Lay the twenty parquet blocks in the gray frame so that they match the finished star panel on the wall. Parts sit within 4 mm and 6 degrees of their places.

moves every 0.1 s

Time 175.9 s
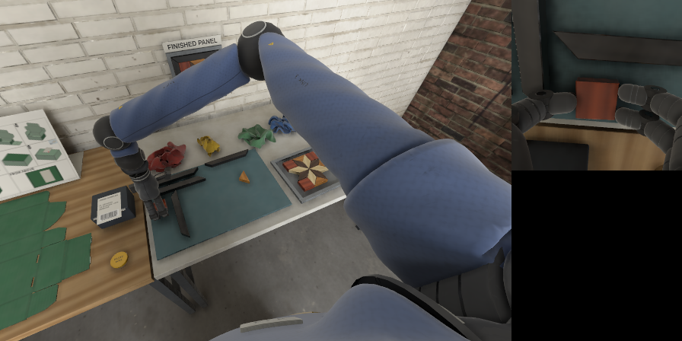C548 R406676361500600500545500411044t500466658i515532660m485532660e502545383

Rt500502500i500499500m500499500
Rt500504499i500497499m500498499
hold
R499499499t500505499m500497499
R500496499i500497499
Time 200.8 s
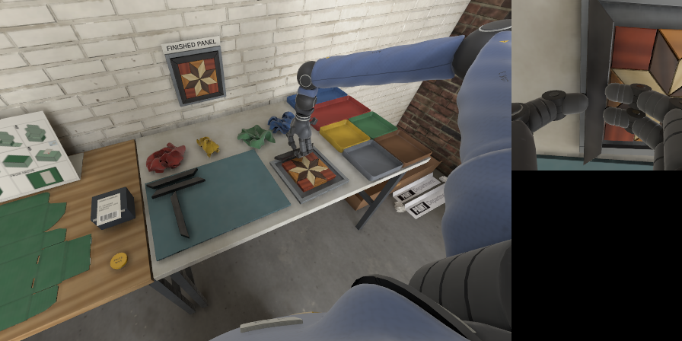C548 R545671434500600499546500411017t500479659i515519661m485519660e623542373

hold
hold
R499503499
R498507498
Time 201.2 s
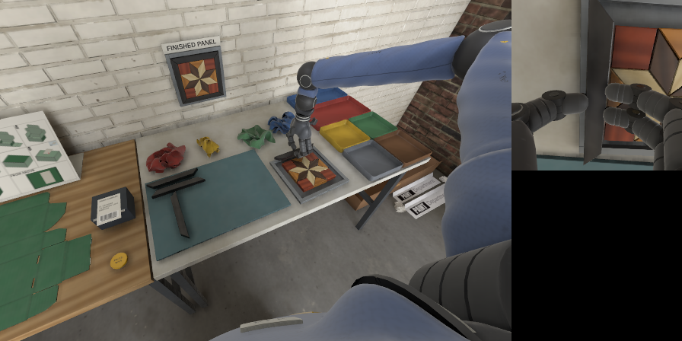C548 R545672434500600500546500411018t500479659i515519661m485519660e623543373

R499506496
R501502495500500501500
R501500496
R501500497500500501500
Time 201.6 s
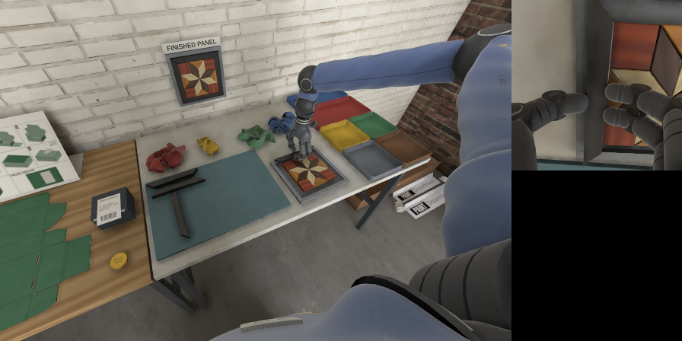C548 R545674433499600499546500411018t500479659i515519661m485519660e624544372

R501501498499500502500
R501501498499500502500
R501500499
R502499500
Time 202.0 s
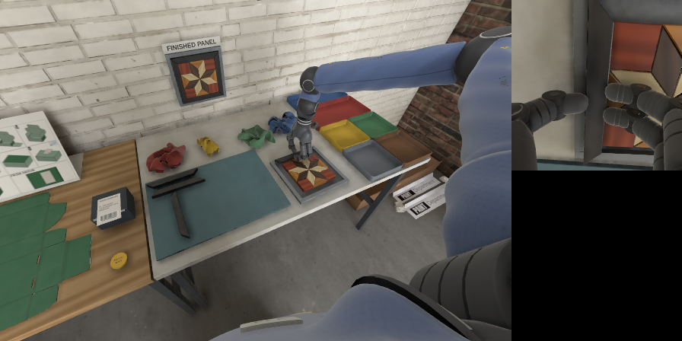C548 R545675433497600498546500411018t500479659i515519661m485519660e625545372

R501499500501500499500
R499500499501500498500
R498500499501500497500
R498500499501500497500
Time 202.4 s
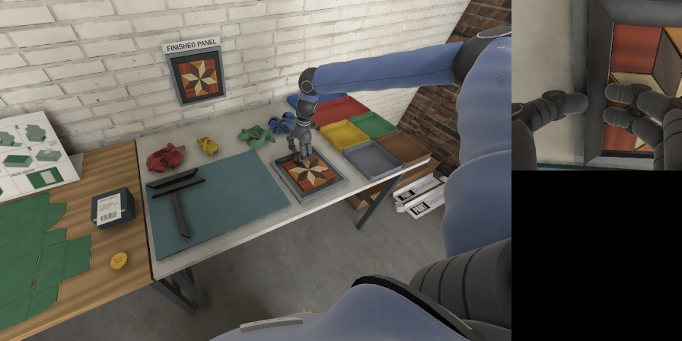C548 R546676433499600499546500411018t500479659i515519661m485519660e624545372

R499499499
hold
R500498499501500500500
hold
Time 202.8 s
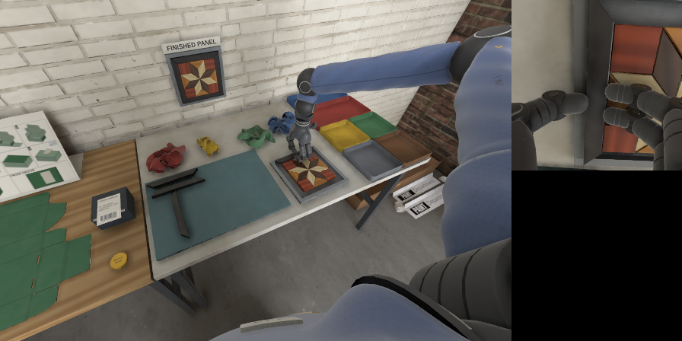C548 R546676433501600500546500411018t500479659i515519661m485519660e623545373

hold
Rt500508496i500494497m500494498
Rt500503499i500498499m500498499
Rt500499500i500501500m500501500
R499498498t500498500i500502500m500502500
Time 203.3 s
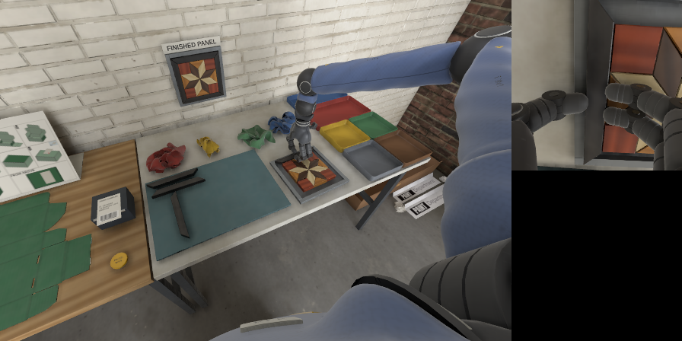C548 R546676433501600501546500411018t500478659i515519661m485519660e623545373

Rt500496500i500504500m500504500
Rt500496500i500505500m500504500
hold
Rt500499499
